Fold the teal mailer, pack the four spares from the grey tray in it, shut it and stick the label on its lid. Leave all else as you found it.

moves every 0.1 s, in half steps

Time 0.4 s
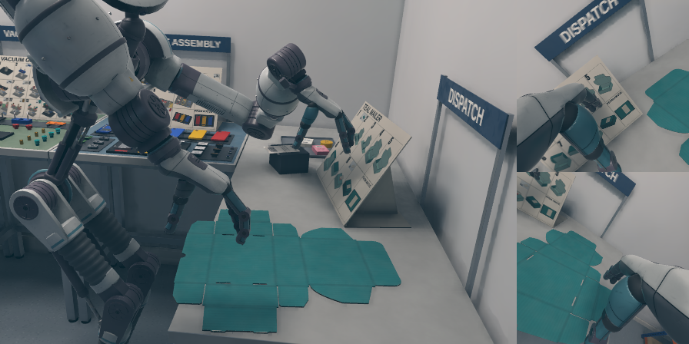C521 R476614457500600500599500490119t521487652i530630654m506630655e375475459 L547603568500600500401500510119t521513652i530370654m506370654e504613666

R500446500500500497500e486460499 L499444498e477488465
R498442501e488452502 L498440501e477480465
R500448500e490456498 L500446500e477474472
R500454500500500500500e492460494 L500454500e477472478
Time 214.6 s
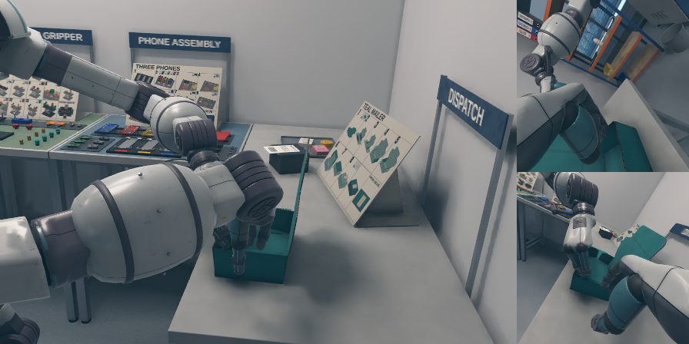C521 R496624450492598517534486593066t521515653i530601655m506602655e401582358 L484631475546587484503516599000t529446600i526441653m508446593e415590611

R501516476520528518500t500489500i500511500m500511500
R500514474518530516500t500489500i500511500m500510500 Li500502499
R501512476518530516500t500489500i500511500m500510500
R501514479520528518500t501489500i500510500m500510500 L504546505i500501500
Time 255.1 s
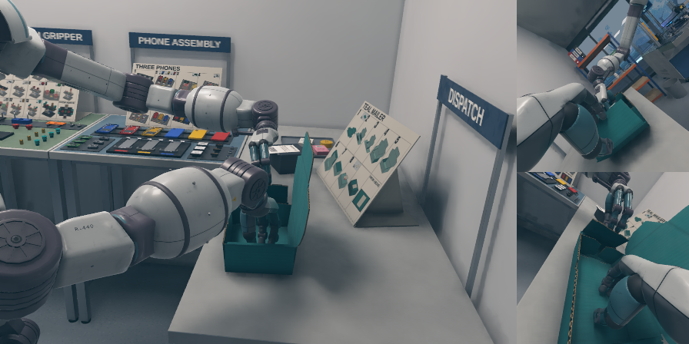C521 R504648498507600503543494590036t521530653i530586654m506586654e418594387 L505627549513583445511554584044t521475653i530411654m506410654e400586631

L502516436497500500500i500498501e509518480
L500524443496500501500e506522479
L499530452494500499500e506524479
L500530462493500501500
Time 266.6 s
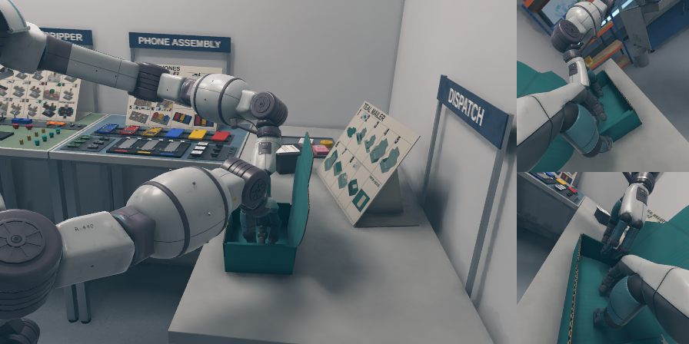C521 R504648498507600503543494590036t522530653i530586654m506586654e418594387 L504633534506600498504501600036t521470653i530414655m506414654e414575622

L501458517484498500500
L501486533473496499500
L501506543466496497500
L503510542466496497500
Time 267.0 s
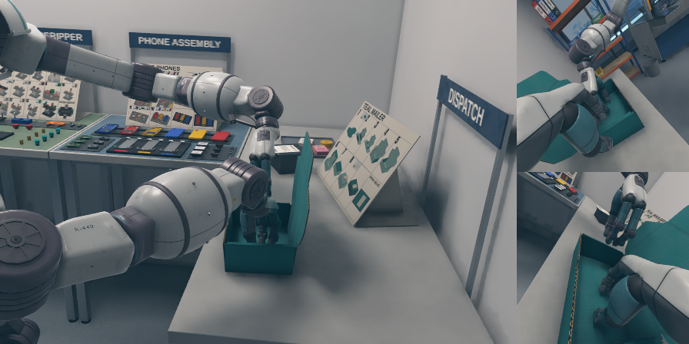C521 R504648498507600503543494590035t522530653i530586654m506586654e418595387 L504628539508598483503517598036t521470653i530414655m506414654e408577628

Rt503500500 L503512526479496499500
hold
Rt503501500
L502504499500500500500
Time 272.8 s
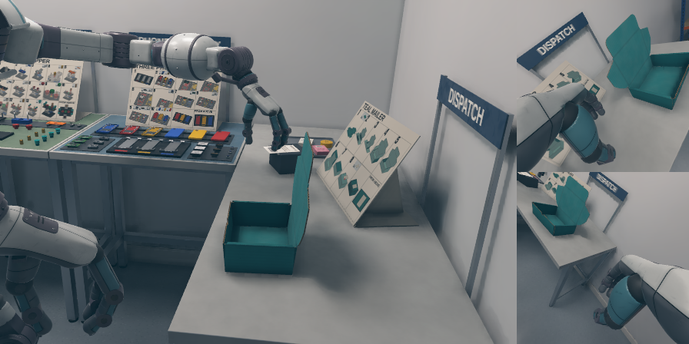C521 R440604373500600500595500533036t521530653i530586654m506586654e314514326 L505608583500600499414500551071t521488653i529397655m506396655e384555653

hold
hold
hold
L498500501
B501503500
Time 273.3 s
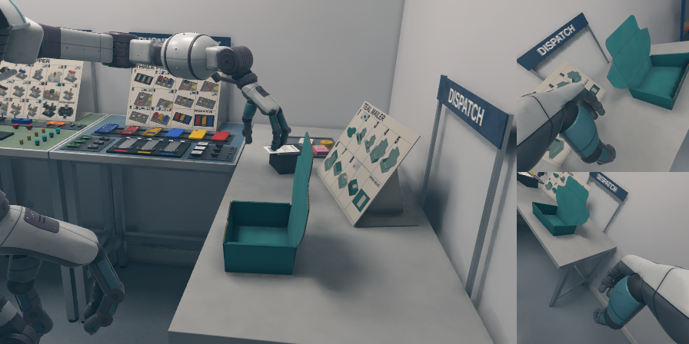C521 R440604373500600500595500533036t521530653i530586654m506586654e314514326 L504608583500600500414500551071t521488653i529397655m506396655e384555653

B502506499
L501502502 B503510499
L503504503500500500500 B504514499
B505518499
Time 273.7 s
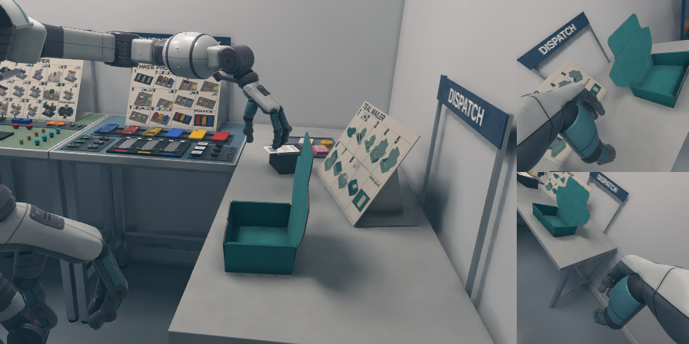C521 R441604377500600500595500532036t521530653i530586654m506586654e315514329 L506607586500600500414500552071t521488653i529397655m506396655e385555657

B506521498
B507524497
B507527497
B508529497
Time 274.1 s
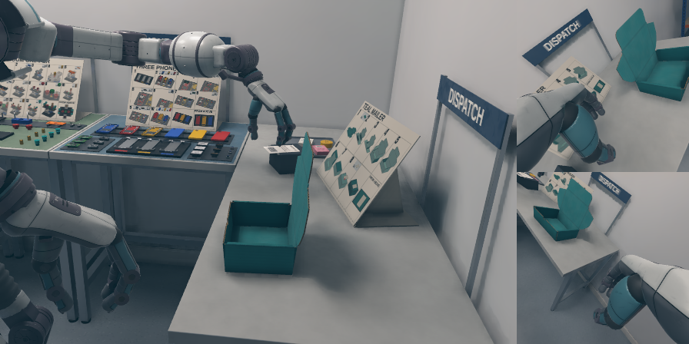C521 R443604386500600500595500532036t521530653i530586654m506586654e316514340 L509608595500600500415500552071t521488653i529397655m506396655e389555667

B509532497
B510534497
B510536497
B511537497
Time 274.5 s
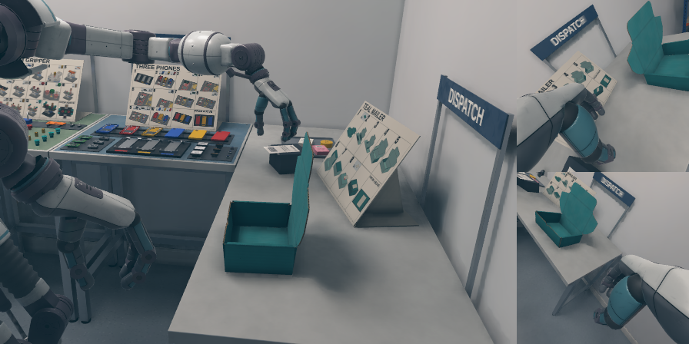C521 R446604399500600500595500531036t521530653i530586654m506586654e319514354 L514608608500600500415500553071t521488653i529397655m506396655e395555680

B511538496
B511538496
B511539496
B511539496
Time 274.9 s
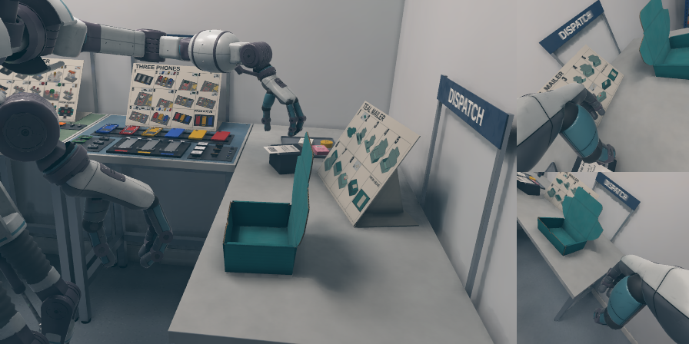C521 R449604413500600500595500530036t521530653i530586654m506586654e322514371 L519608621500600500416500554071t521488653i529397655m506396655e402555696

B511539496
B511538497
B511537497
B510535497
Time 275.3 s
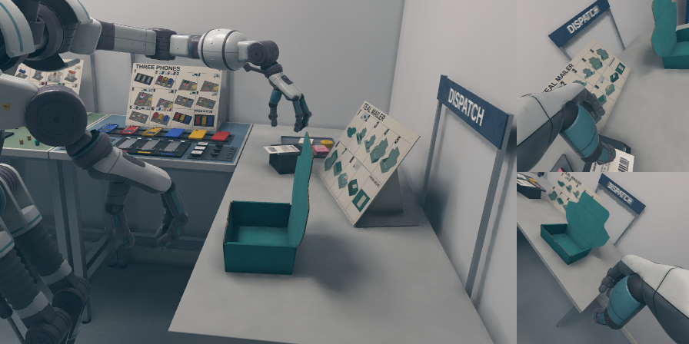C521 R453604428500600500596500529036t521530653i530586654m506586654e326514387 L525608635500600500416500555071t521488653i529397655m506396655e408555712

B509533497
B509531497
B509529497
B508527497
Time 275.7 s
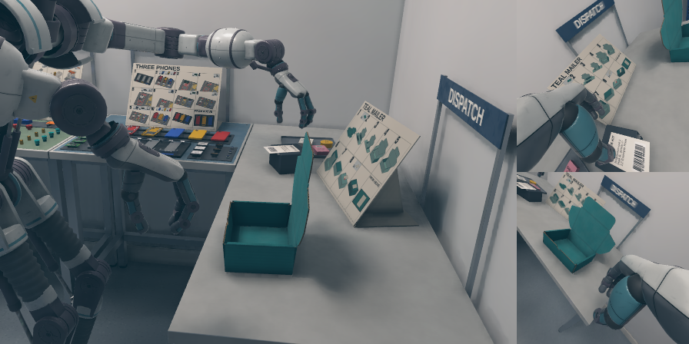C521 R456604442500600500596500528036t521530653i530586654m506586654e328514401 L531608649500600500417500556071t521488653i529397655m506396655e414555725

B506524498
B505520498
B505516498
B504513499
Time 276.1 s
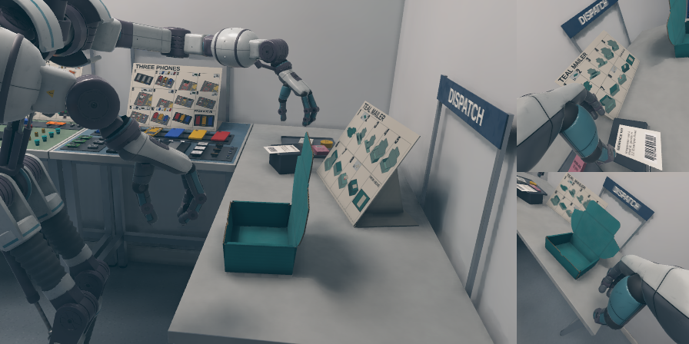C521 R458604450500600500596500527036t521530653i530586654m506586654e330514410 L534608656500600499417500556071t521488653i529397655m506396655e418555733

B503510499
B502506500
hold
hold
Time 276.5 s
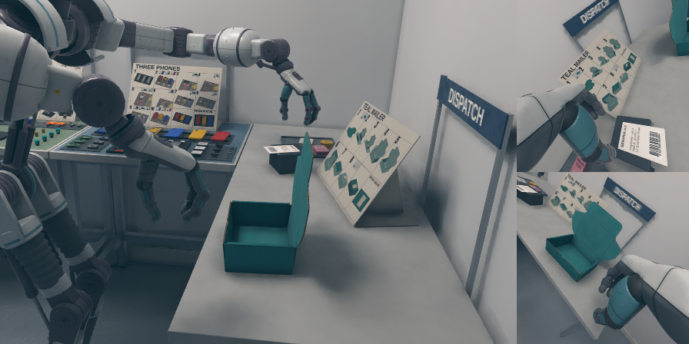C521 R459604453500600500596500527036t521530653i530586654m506586654e331514413 L536608659500600500417500556071t521488653i529397655m506396655e419555736

hold
hold
hold
hold
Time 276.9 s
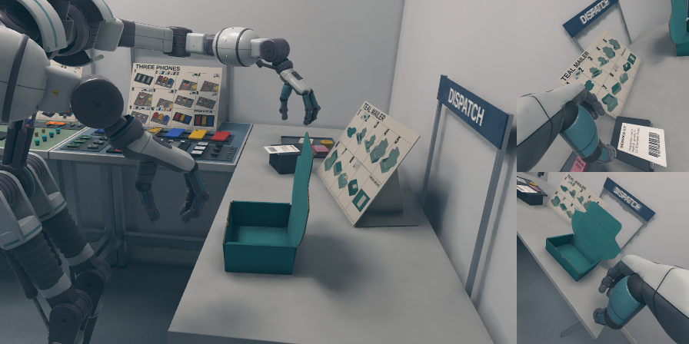C521 R459604453500600500596500527036t521530653i530586654m506586654e331514412 L536608659500600500417500556071t521488653i529397655m506396655e419555736

L527508533500484500500t500502500i500498500m500498500
L551516562500470500500t500503500i500497500m500497500
L559522576500464500500m500498500
L558524577500464500500
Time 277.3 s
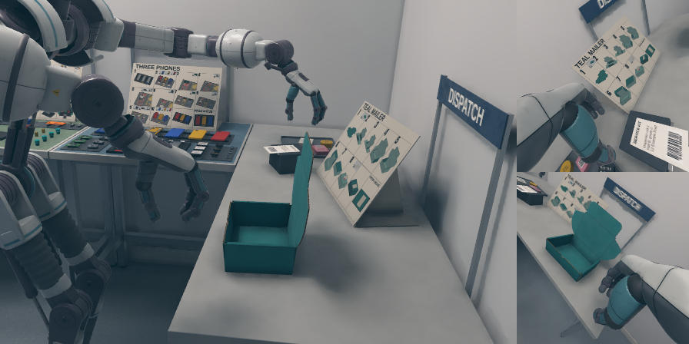C521 R459604453500600500596500527036t521530653i530586654m506586654e331514412 L544610669500600499409500541075t521490653i529394655m506394655e420556735

L558526577502464499500
L556528575502462499500e517504489
L556528575502462499500e521504485
L559528576502464499500e528506480
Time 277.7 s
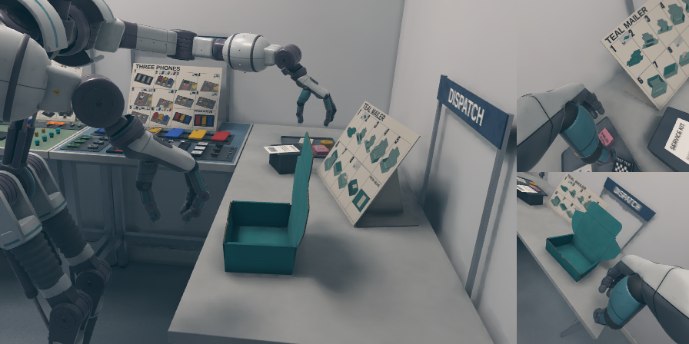C521 R459604453500600500596500527036t521530653i530586654m506586654e331514412 L556616686499600499401499515076t521490653i529394655m506394655e424557732

L558536571502466499500
L553548565503468497500
L535564543503478497500
L516570523503488497500
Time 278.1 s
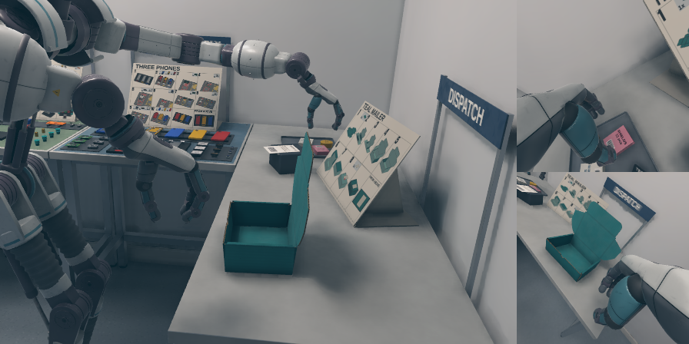C521 R459604453500600500596500527036t521530653i530586654m506586654e331514412 L567624698499600499400499494076t521490653i529394655m506394655e430561726

L502550509
L500518503
hold
L499502498500500500500
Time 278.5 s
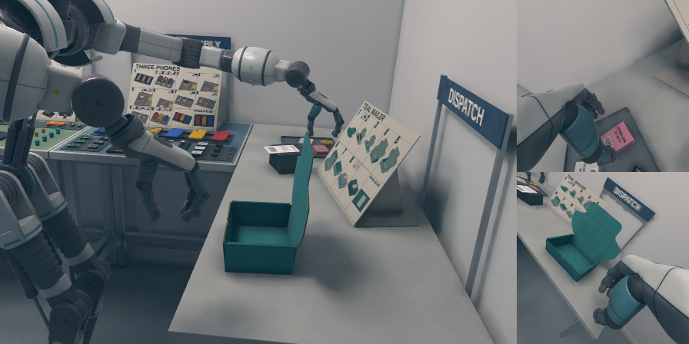C521 R459604453500600500596500527036t521530653i530586654m506586654e331514412 L568632700500600500400500491076t521490653i529394655m506394655e431564725

hold
L500504500t500498500i500501500m500502500
L500524500500496500500t500495500i500504500m500505500
L497544500500494500500
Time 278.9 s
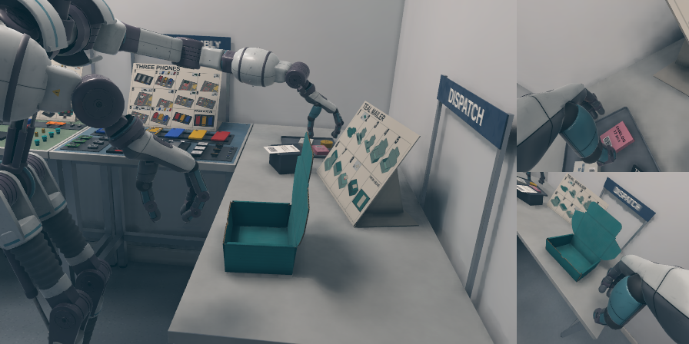C521 R459604453500600500596500527036t521530653i530586654m506586654e331514412 L567634700500600500401500490072t521488653i529396655m506396655e431565725

L497554500500494500500t500498500i500501500m500501500
L499546498t501491500i500505500m500503500
L499536498500498500500t500501500i501500500m500501500e502508496
L498524501t500495500i500504500m500503500
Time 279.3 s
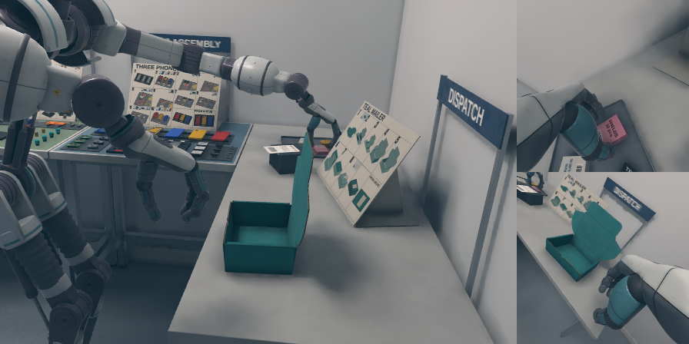C521 R459604453500600500596500527036t521530653i530586654m506586654e331514412 L567643700500600500401500487063t522482653i529400655m506399655e431568724

L500518503t500503500i500499500m500499500
L498520501t500502500
hold
L500506500
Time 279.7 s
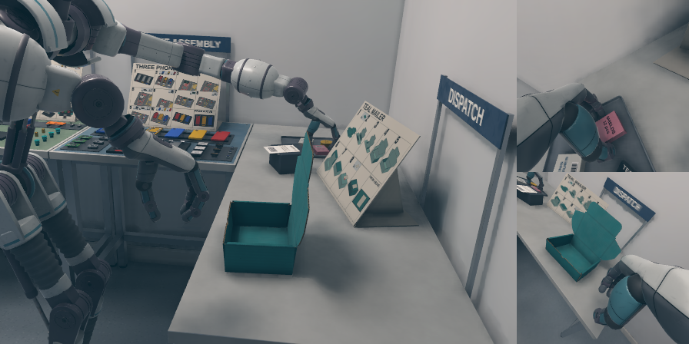C521 R459604453500600500596500527036t521530653i530586654m506586654e331514412 L567648700500600500401500487065t521484653i530399655m506399655e431570723

hold
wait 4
L502500499
hold
hold
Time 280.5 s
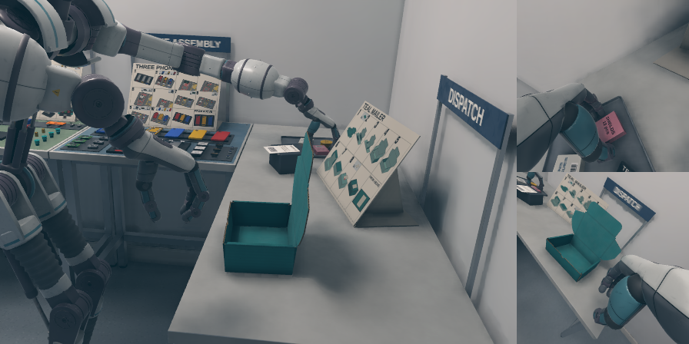C521 R459604453500600500596500527036t521530653i530586654m506586654e331514412 L567648700500600500401500487066t521485653i530399655m506399655e432570723

hold
Lt500496500i500503500m500504500
Lt500495500i500505500m500505500
Li500505500m500505500
Lt500496500i500505500m500505500
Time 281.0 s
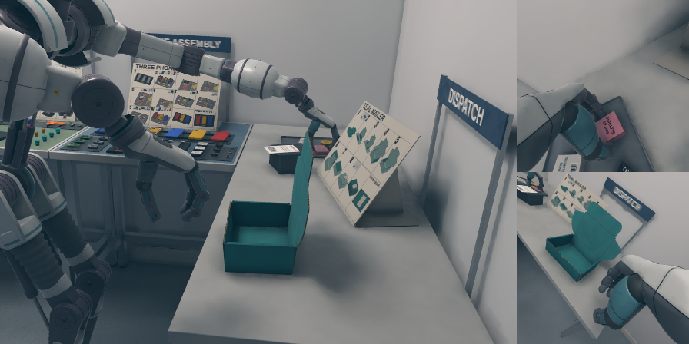C521 R459604453500600500596500527036t521530653i530586654m506586654e331514412 L567648700500600500401500487056t522481653i530404655m506404655e432570723

Lt500496500i500506500m500505500
Lt500496500i500506500m500505500
Lt500496500i500506500m500505500
Lt500500499i500502500m500501500
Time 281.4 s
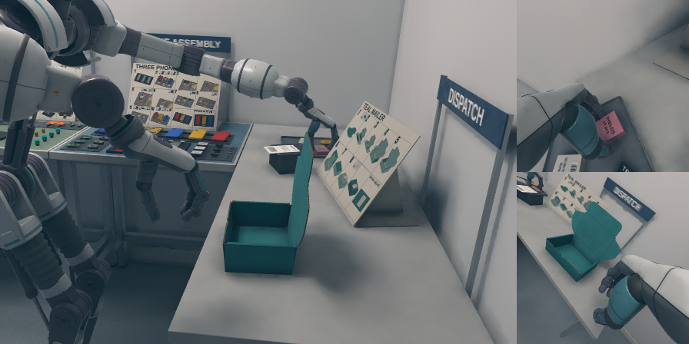C521 R459604453500600500596500527036t521530653i530586654m506586654e331514412 L567648700500600500401500487049t522479654i530409655m506409655e432570723

Lt500492499i500505499m500502499
Lt501483497i500510497m500504498
Lt502477496i500514497m500506498
Li500513497
Lt502478496i500514497m500507498
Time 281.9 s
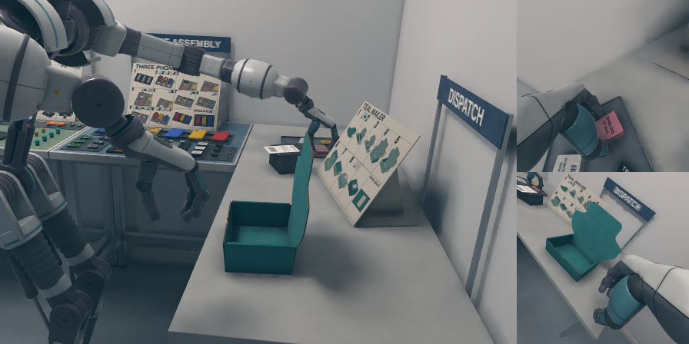C521 R459604453500600500596500527036t521530653i530586654m506586654e331514412 L567648700500600500401500487046t522477653i530410654m506410654e432570723

hold
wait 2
L500490500
L500472500
L500444500500502500500
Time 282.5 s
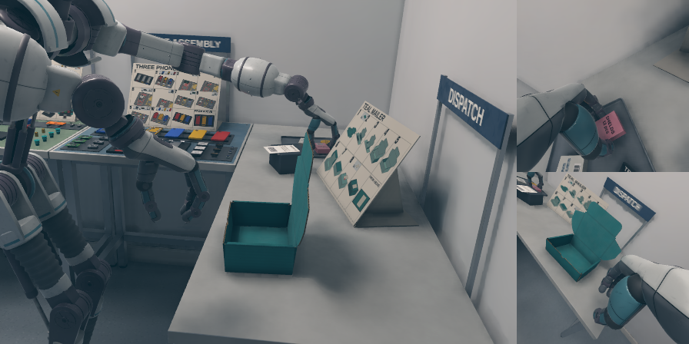C521 R459604453500600500596500527036t521530653i530586654m506586654e331514412 L567644700500600500401500487046t522477653i530410654m506410654e431569723

L500414500500506500500
L496396495500508500500e492456519
L490398485500512500500e491456518
L478424461500514500500e488470517
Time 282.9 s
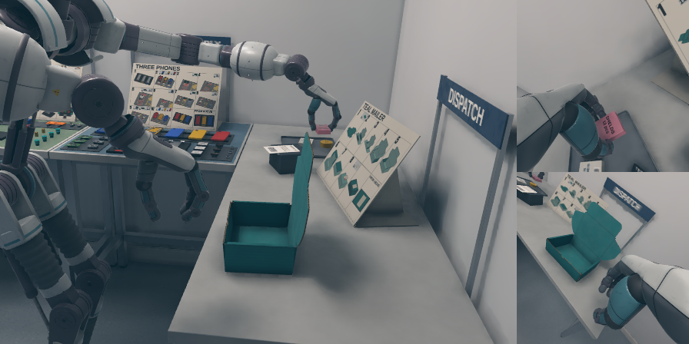C521 R459604453500600500596500527036t521530653i530586654m506586654e331514412 L566625698500600500400500493046t522477653i530410654m506410654e429561727

L463460429498516501500e484486515
L451492408500516503500e484498513
L449494405500516500500
L443498402498516501500
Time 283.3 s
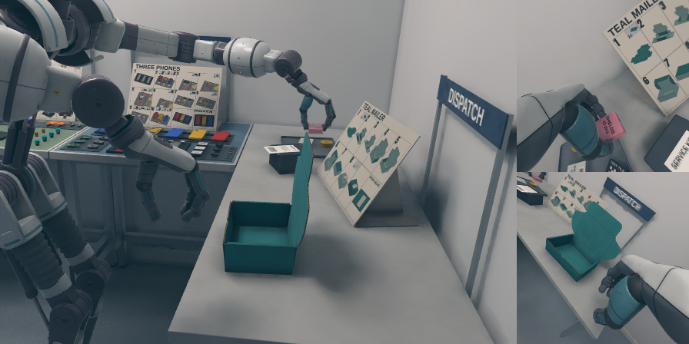C521 R459604453500600500596500527036t521530653i530586654m506586654e331514412 L557620681501600501400501504046t522477653i530410654m506410654e426559730

L440498402498516501500
L443498402498516501500
L446500402498518501500e502500499
L446502405500518503500e505500496
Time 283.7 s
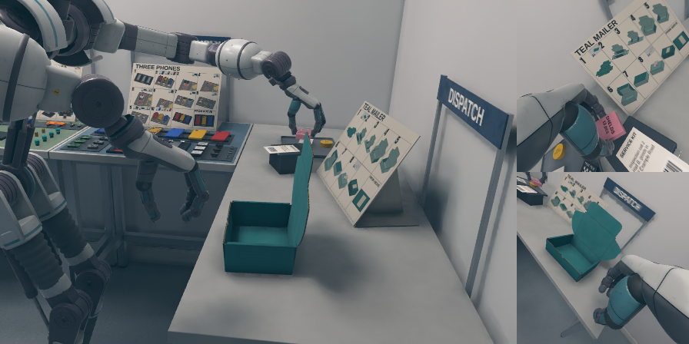C521 R459604453500600500596500527036t521530653i530586654m506586654e331514412 L543620657501600500402501518046t522477653i530410654m506410654e424560731

L445502408498516501500e505504496
L443502407498516501500e508508494
L443500407498516501500e512508490
L444496406498516501500
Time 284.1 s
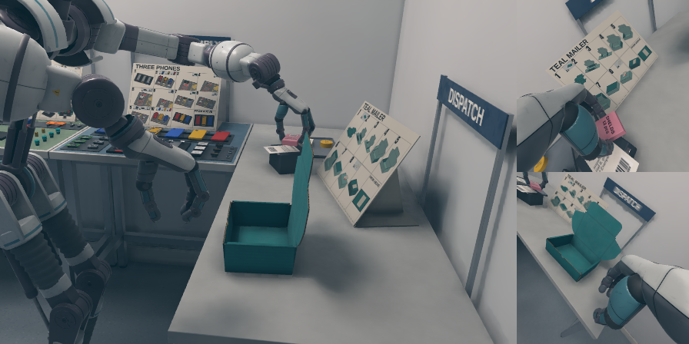C521 R459604453500600500596500527036t521530653i530586654m506586654e331514412 L532620640501600500404501528046t522477653i530410654m506410654e426561730

L446500405498516501500
L446504405500516503500
L445502408501516502500
L445500408500518500500e527510476
